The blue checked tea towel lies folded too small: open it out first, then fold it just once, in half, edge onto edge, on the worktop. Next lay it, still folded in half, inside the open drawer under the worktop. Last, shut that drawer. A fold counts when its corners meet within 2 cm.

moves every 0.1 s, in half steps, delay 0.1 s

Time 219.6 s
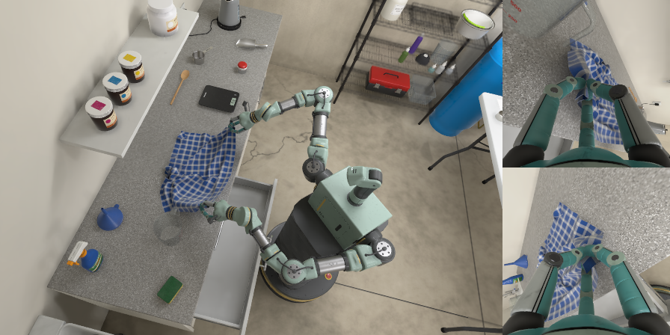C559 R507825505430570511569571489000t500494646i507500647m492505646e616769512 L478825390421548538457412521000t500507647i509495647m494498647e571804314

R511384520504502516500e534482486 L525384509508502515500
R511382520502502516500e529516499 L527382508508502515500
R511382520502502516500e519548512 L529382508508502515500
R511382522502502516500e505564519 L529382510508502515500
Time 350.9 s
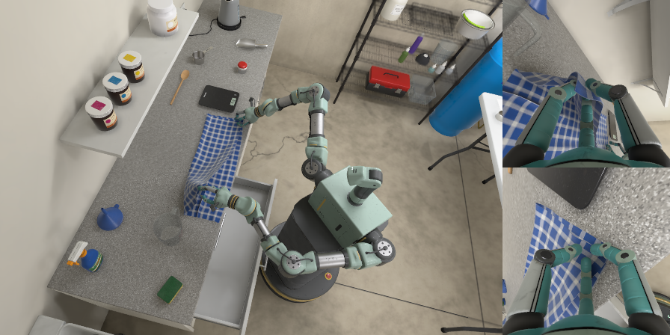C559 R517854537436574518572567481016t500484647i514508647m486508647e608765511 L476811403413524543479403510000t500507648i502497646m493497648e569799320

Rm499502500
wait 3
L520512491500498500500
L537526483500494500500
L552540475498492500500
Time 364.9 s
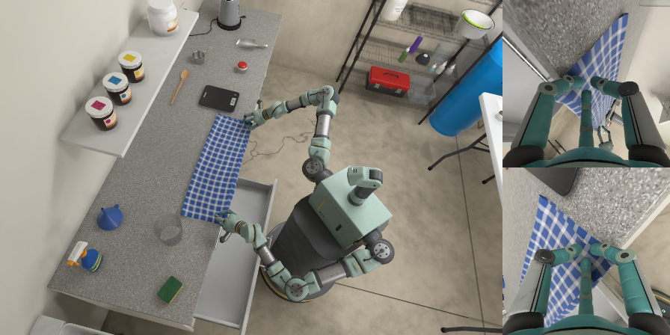C559 R529854534435574518572567481015t500484647i514508647m486507646e621766510 L497852387438559552426434487015t500516646i513493646m486492647e578825303

Rm500503501
Li506494502
Ri500501500
Li506494503
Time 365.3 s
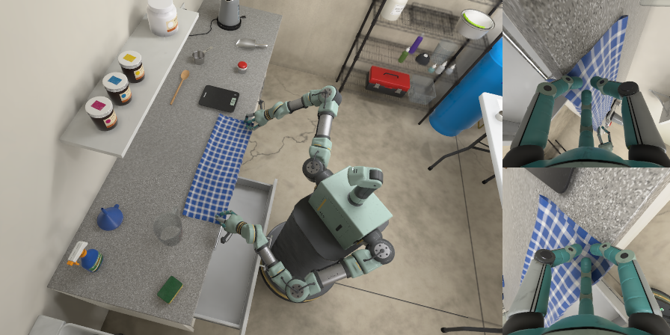C559 R531854534436574518572567481016t500484647i514508647m486508646e623766510 L498852387438559552426434487015t500516646i513492646m486492647e579826302

hold
Li507494503
Li507494503
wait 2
Ri501502500m499503502
hold
Rm499504501 Li508494504
Rm499504501
hold
Re485490499
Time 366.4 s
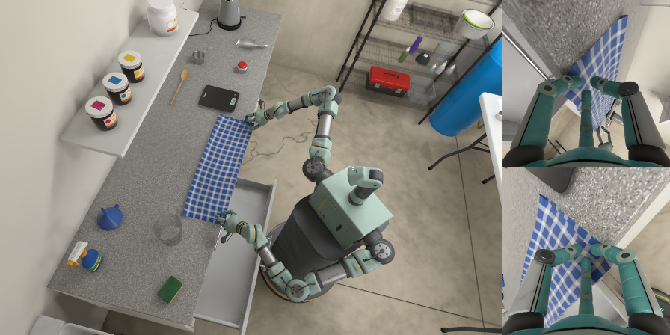C559 R531854534436574518572567481016t500484647i514509646m486508647e623766510 L498852387438559552426434487016t500516646i514492647m486492647e579825302

Ri501501501e481484498
Re472478496
Ri500500501m499504501
Re477484497
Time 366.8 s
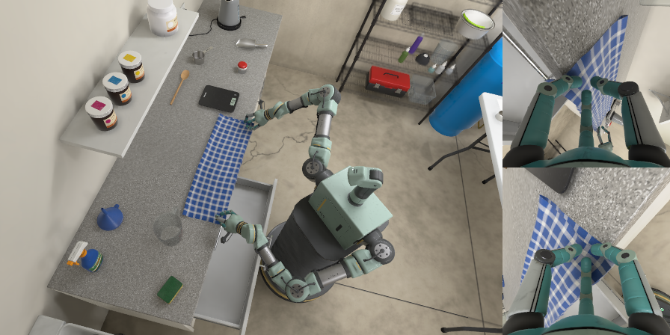C559 R531854534436574518572567481016t500484647i514509647m486508647e620764509 L498852387439559552426434487016t500516646i514492647m486492647e579825302

hold
Re479486499 Li508494502
hold
Ri501500500e481488498
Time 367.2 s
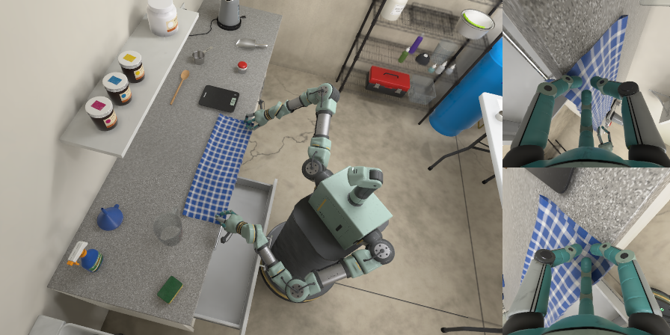C559 R531854534436574518572567481016t500484647i514508647m486508647e617760509 L498852387439559552426434487016t500516646i514492647m486492647e579825302

R502500500
hold
Rm499504501e485494499
hold
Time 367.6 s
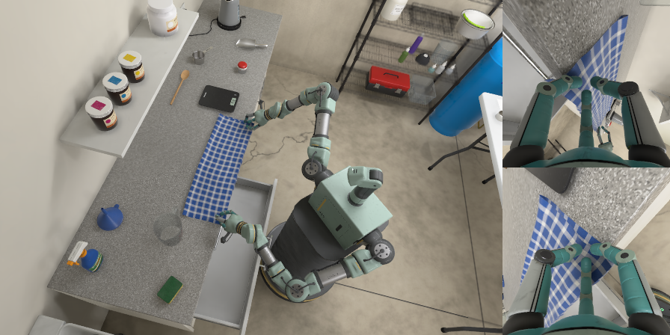C559 R531854534435574518572567481016t500484647i514508647m486508647e616759508 L498852387439559552426434487016t500516646i514492646m486492647e579825302

hold
Ri499500500e485494499
Li508494503
hold
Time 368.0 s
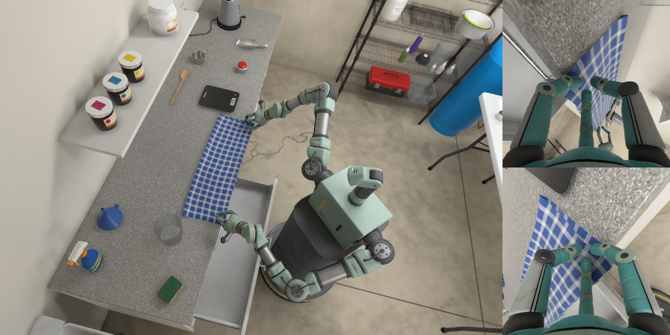C559 R531854534435574518572567481016t500484647i514508647m486508647e615758508 L498852387439559552426434487016t500516646i514492646m486492647e579825302

Re481492498
Li508494504
R502500500e477488497
Ri501500500e477490497
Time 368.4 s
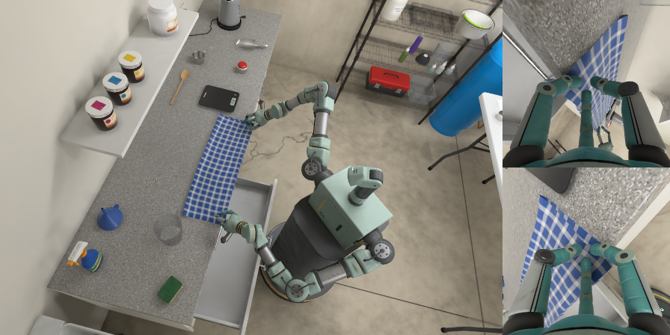C559 R531854534435574518572567481015t500484647i513508647m486508647e613757508 L498852387438559552426434487016t500516646i514492647m486492647e579825302

Rt500499500i501501500m498505501e474488496 Lt500501500i508494503m499499499
R504492499500500502500t500495500i505503500m494508501 L506496499499498502500t500505500i512492502m496497499
R508482498502498508500m493508501 L510484500497498507500i513491502m496497500
R518476498504494516500m493508501 L520480499492494516500i513491502
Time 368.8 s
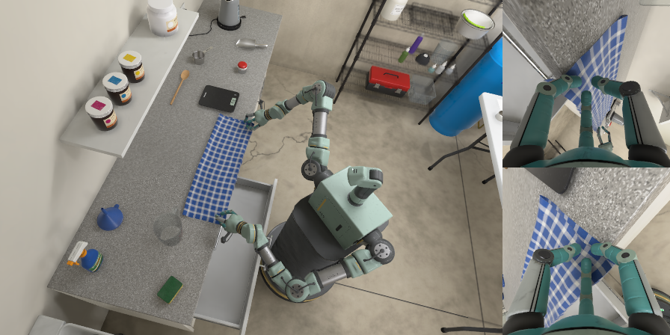C559 R531854534435574518571567481021t500481647i516509647m484510646e610755507 L498852387438559552426434487021t500519646i516491647m484491646e579825302

R532478497504488528500m494505501 L532488497488490526500i511492502
R543488500507488531500m499499500e621576508 L538496495485488532500
R545496498507488531500m502496500e583556503 L536500496487488532500i503498500
R540500495506488527500m503495499e527520500 L530500497486490530500i499501500
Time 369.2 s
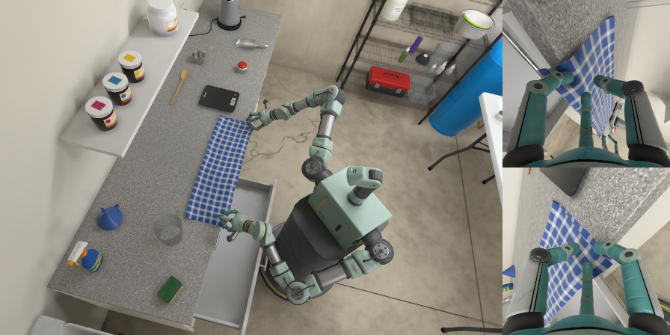C559 R536851534424563517562578487029t500479647i518510647m479515647e626762508 L502850386428553545437424488033t500521646i527483649m482490647e581829301

R533504490504484528500e509512502 L528504496486488530500i493505498
R535508492503482530500e512524505 L529506493485486534500i492506498
R535514494502480534500e513544511 L535508494484486539500
R536522496502480536500e510562516 L538512495483486541500i496503499
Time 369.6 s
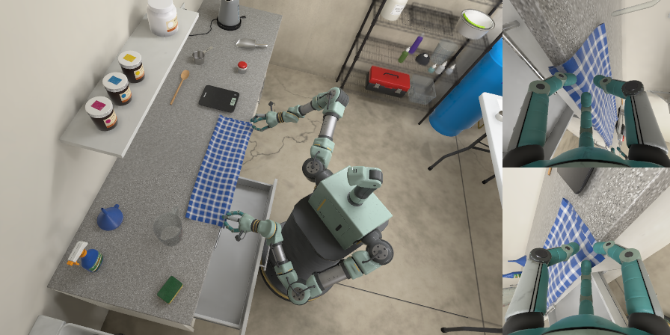C559 R541852533414550511549587494026t500479647i518510647m481511647e631766507 L506851385416542535452413491028t500521646i521488647m482490647e585838302

R531530499501482539500m501500500e503580522 L536520498483488543500i498501500
R525538500501482539500e499590523 L529530499486490544500
R516546500501486539500e505604519 L523542501488492544500
R512552499502490536500 L517550502490494544500
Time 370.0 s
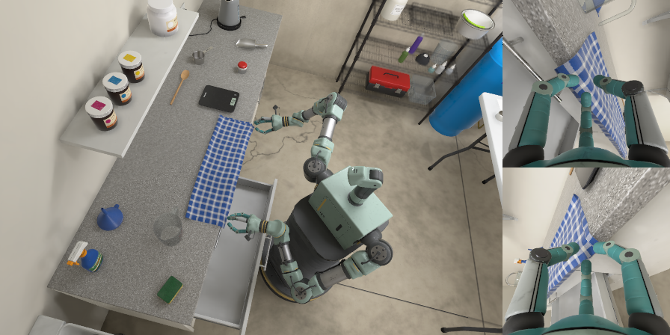C559 R545856532404529502529596499026t500479647i518510647m482511646e633777510 L511854384406523526475403497026t500521646i518489647m482490647e592851304

R508546498501496529500 L514556505493494541500
R506528499 L509558504498496533500
L507550504499500523500
R502500500500500502500 L502532501
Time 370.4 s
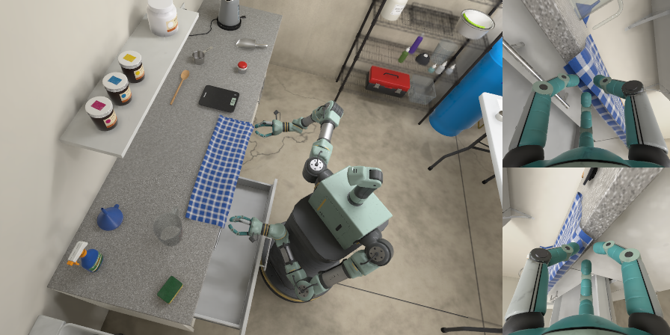C559 R546863532401514499514599500026t500479647i518510647m482511646e635794512 L513863385403503523497400500026t500521646i518489647m482490647e600861307

R502496500 L502512500
L501500498500500502500
hold
hold
R501496496500504500500t500496500i503502500m496502500 L503496503500500502500t500504500i504498500m496498500
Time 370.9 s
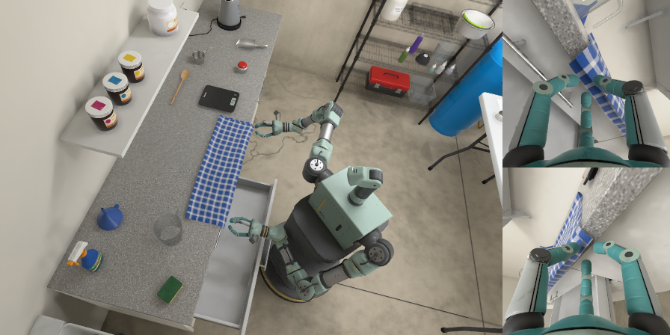C559 R546863532401514499514599501026t500479647i518510647m482511646e635795512 L513866385403500523500400500026t500521646i518489647m482490647e602863308

R500494492500508498500t500488500i510506500m490506500 L502498508501500504500t500513500i511494500m489494500
R497492488501510498500 Lt500520500i518490500m482490500
R497492488501512498500m493504500e498488500 L502500508501500506500t500524500i521488500m478488500
R497492488500512498500e496488501 Lm484491500
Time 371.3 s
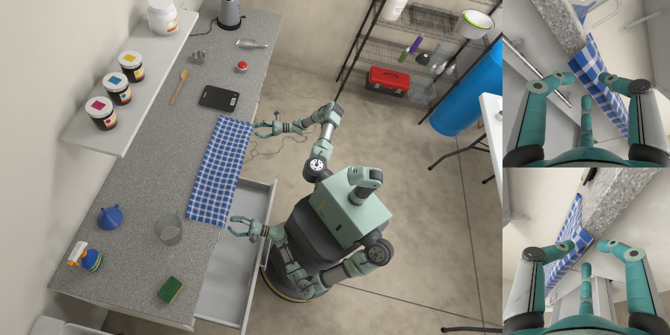C559 R546863531401515502515599500043t500469647i525515647m475515646e636794511 L513866386403499523501400500048t500533647i528484647m473484647e602864309

R497494488500512498500e494484501 L501500506501500506500
R497496488500512498500e496490501 L501500504501500506500
R499496488500512498500e494490501 L501500504501500506500
R499498488500512498500e492492502 L501498504501500506500
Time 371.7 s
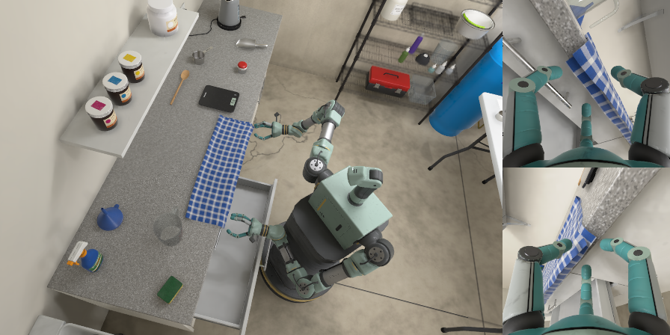C559 R545862530402516509516599499049t500467647i528516647m472517647e636791511 L513867387403496523504400499082t500550646i542476647m457476647e602864311

R497498488500512498500e490494502 L501498504501500506500
R486498495e485498506 L501500504
R476496502e476498510 L501500504501500506500
R468496505e474504510 Le505498511
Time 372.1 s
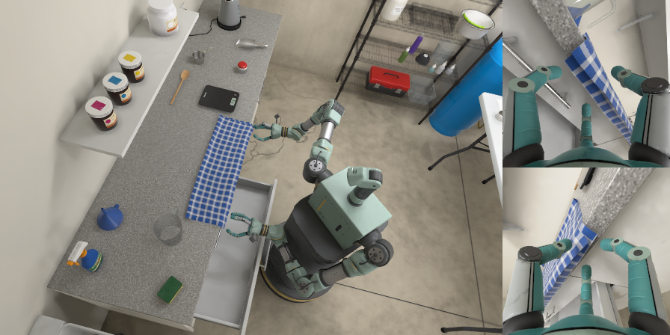C559 R544863528403517516517598498049t500467647i528516647m472517647e634790512 L512867388403492523507400498083t500550646i543475647m457476647e602866312

R466496506 L503500503501500506500
R472492504 L503502503501500506500
R480480503 L499498504
R492474502 L485496508501500504500
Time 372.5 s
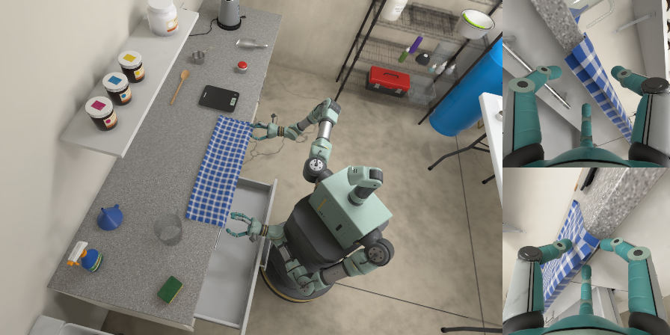C559 R538862529403517516517598498049t500467647i528516647m472517647e630791513 L512867388403489523510401498083t500550646i543475647m457476647e603866313

R500470500 L472496511
R501470498i501498500 L462496511
R503472497e492472500 L459496510
R503478497i501498500 L465496508
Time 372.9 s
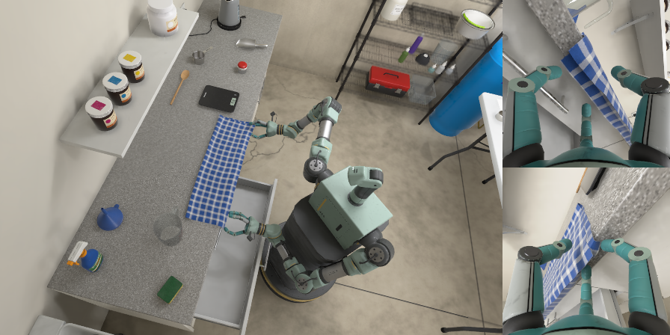C559 R537858530403518516517598498050t500467647i528518647m472517647e630787513 L509867390403488523512401497083t500550646i543475647m457476647e601865316

Ri501498500 L471494507
R502494500 L481490505
L491486504
L498486500
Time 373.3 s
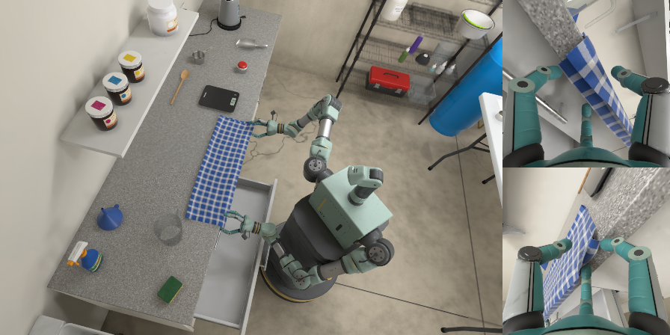C559 R538856529403518516517598498050t500467647i529516647m472517647e629784513 L503867391403488523512401497083t500550646i543475647m457476647e598862320

hold
hold
Ri501500500
hold
hold
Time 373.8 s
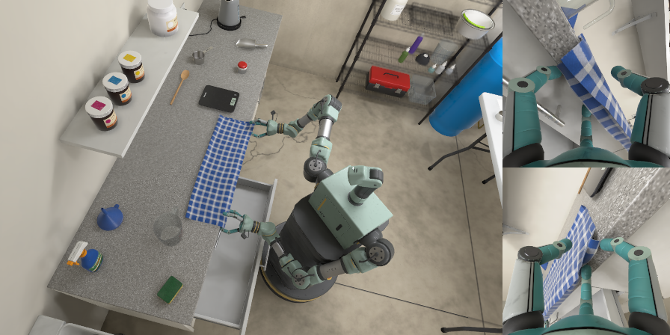C559 R537856530403517516517598498050t500467647i529516646m472517647e629784513 L502865392403488523512401497083t500550646i543475647m457476647e597862320

L507498494t500491500i493504500m507504500
L512498489t500488500i490506500m510506500
L517496486t500488500i489506500m510506500
L519492485500500498500t500496500i497502500m503502500
Ri501501501 L518488488t500492498i489507497m511506497
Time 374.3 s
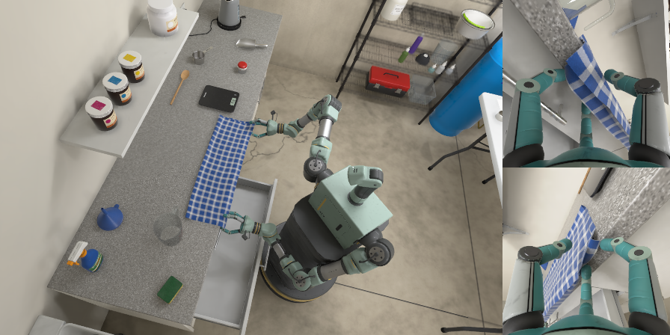C559 R537856530403517516517598498050t500467647i529516646m472517647e629784513 L504866390403488523512401498062t500538647i534480647m466480647e598862318

L514484489499500496500t500482494i477514491m524514491
L508482490t500473489i466521482m535521482
L506484490499500496500t500476490i472517484m528517484
L502484491t500513506i516491508m484491508
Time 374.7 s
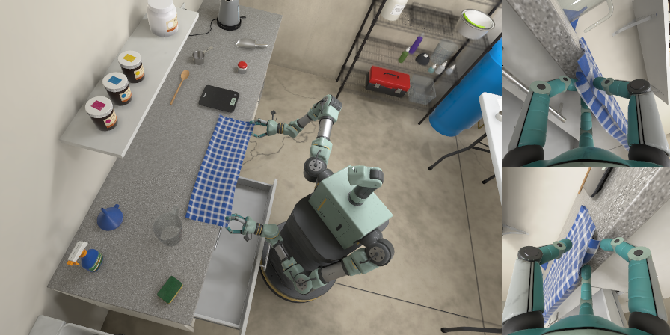C559 R538856530403517516517598498050t500467647i529516647m472517647e629784513 L506864388403490523510400498006t500516639i507496636m493496636e599862315

L500486492499500496500t500522510i525485513m475485513
L499486494t500522508i525485511m474485511
L500488498499500496500t500507502i510494503m490494503
Ri501501500 L500490500t500498499i502499500m499499500
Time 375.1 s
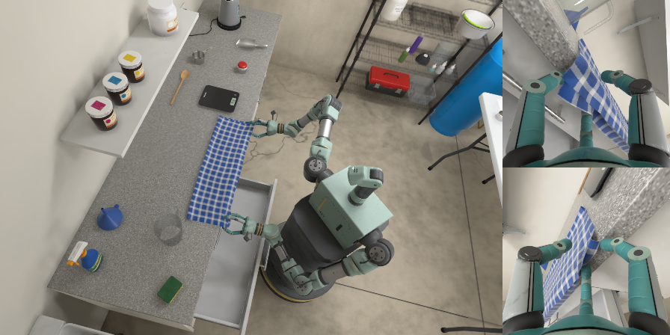C559 R538856530403517516517598498050t500467647i529516647m472517647e629784513 L505862387403492523508400498053t500536648i529483647m470483647e598861313

Lt500496498m502501499
Lt500499499i499501499
hold
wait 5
R508498498500500502500t500505500i496498500m504497500 L501494496499500496500t500495500i496502500m504503500
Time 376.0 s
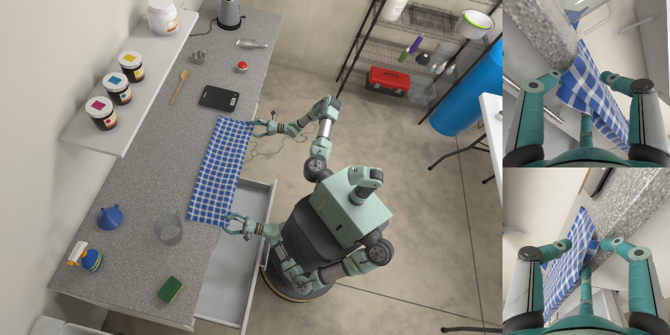C559 R538856530403517516517598498050t500467647i529516647m472517647e629784513 L505861387403493523507400499050t500533647i529484646m471483647e598860313

R514498497501500504500 L499492494499500494500
R518496498501500506500t500501500i498499500m501499500 L498490492498500492500t500495500i496502500m504503500
R520494497501500506500t500507498i491495497m508495497e502504500 L499492494499500494500t500495500i496502500m505502500
R520492497501500506500t500501500i498499500m501499500e496498501 L501492494499500494500t500495500i496502500m505502500
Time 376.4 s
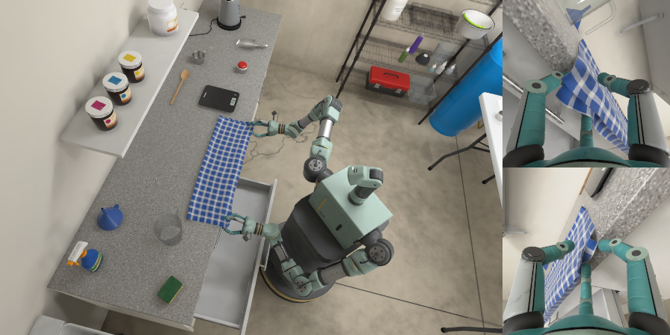C559 R539856529402515516515599498043t500471647i526515647m474515646e631785513 L504861386403497523503400499041t500528647i525486646m475486647e597859312

R518492498501500506500t500504499i495497499m505497499e492498502 L499492494499500494500t500495500i496502500m505502500
R518492498499500506500t500498501i503501501m498502501e502500500 L499490494499500494500t500495500i496502500m504503500
R516490496501500506500i502501501 L501492494499500494500t500495500i496502500m504503500
R514492497 L501492494499500494500t500495500i496503500m504503500
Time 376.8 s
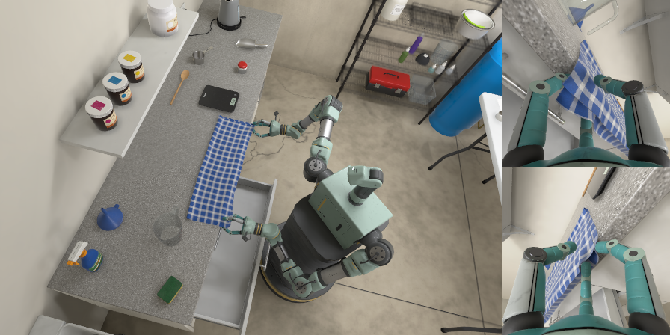C559 R542855529402512516512599499036t500474646i522513646m478513646e630785513 L504860386403500523500400500029t500521647i520488646m480489647e596858311

Rt500499500 L501492494499500494500t500495500i496503500m505503500
L501492496499500494500t500495500i496503500m505503500
L501492496499500494500t500495500i496502500m505503500
L501496496499500494500t500495500i496502500m505503500
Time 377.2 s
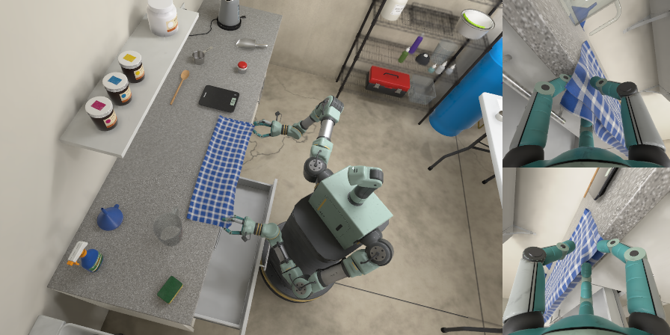C559 R543854529402511516511599499039t500472646i524513647m476514646e632785512 L504859385403504523497400501017t500515647i516491647m486492647e595857309

L501498494499500494500t500495500i496502500m505503500
Lt500495500i496503500m505503500
L501498498t500495500i496503500m505503500
Lt500494499i495503500m506504499
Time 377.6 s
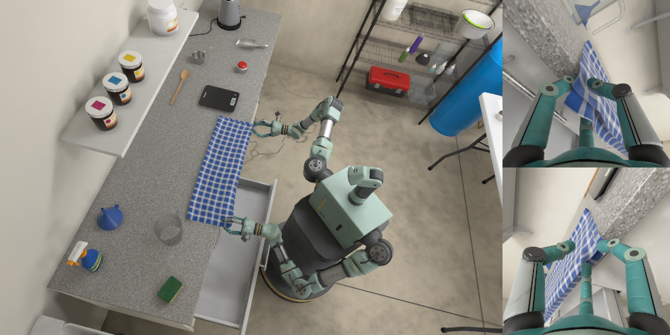C559 R543854529402511516511599499039t500472646i524513647m476514646e632785512 L503859384403507523494400502008t500510648i512493647m490494648e595855309

Lt500498499i494504499m507504499
Li493504498m503502498
Lt500489495i490506494m511507493
Lt500478488i479513484m523514482
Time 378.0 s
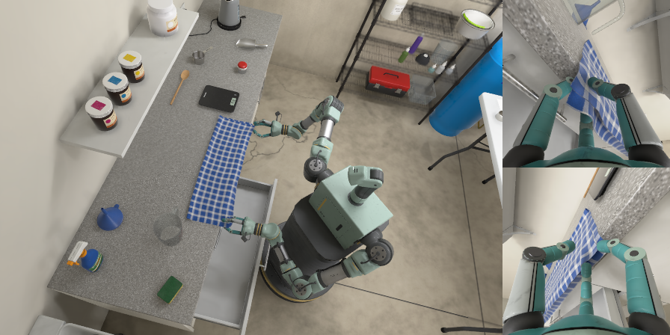C559 R543854529402511516511599499039t500472646i524513647m476514646e632785512 L504859384403507524493400502005t500511648i509494648m492495648e595855308

Lt500469480i470519472m532520470
Lt500467478i470520471m532521468
Lt500468478
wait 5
R509498496500502502500t500497500i503502500m497501500
R516500490t500490500i509506500m491505500e500504500
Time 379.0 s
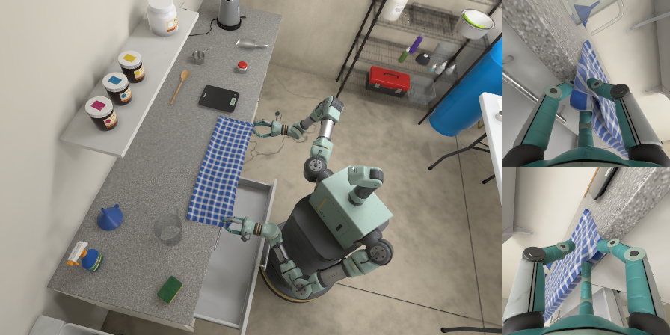C559 R543854529402511516511599499039t500472646i524513647m476514646e632785512 L503859384403506523494400502000t500509648i505494645m496495647e594855309

R519510485e508514498
R515520486500498502500e519534495
R505530488e533556492
R500534490500498502500i501500500e533562492
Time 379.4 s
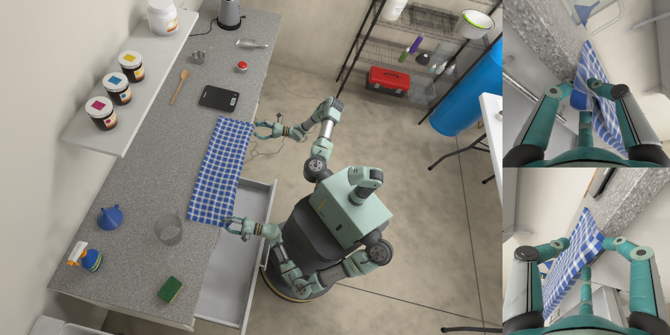C559 R545856527402510517510599499058t500463647i532519647m468518646e633787512 L503859384403506523494400502000t500509648i505494645m496495647e594856309

R490532494e523558494
R481528498
R472518504
R465506508
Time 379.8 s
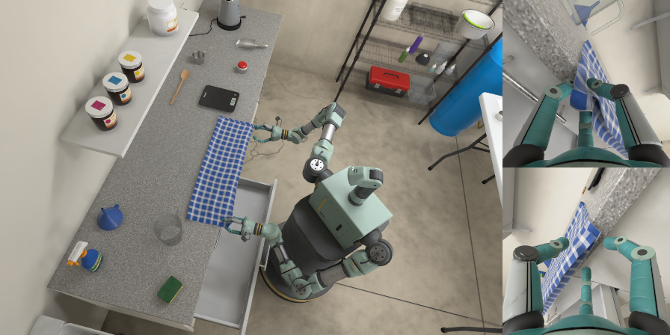C559 R544862526402509516509600499059t500462646i533519647m467519646e638796511 L503859384403506523494400502000t500509648i505494645m496495647e594856309

R467496508
R471488507
R484482502
R496478499
